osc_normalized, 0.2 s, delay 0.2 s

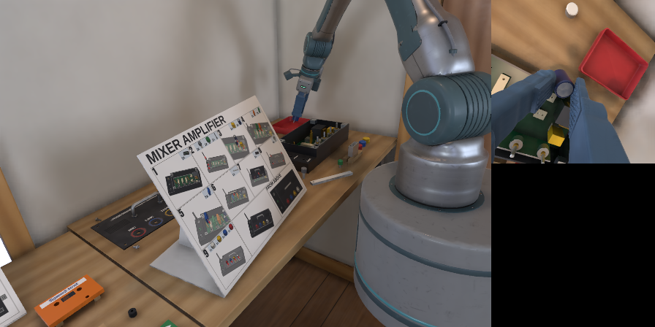R 554 -352 919, 32 -9 -94, 26 -95 17, 24. Base. Camera -46 691 1282, 58 -69 -43, -78 -62 -7

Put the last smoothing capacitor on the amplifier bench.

[0.138, 0.018, -0.143, 0.079, -0.120, 0.009, 1.00, 0.000, 0.000, 0.000]
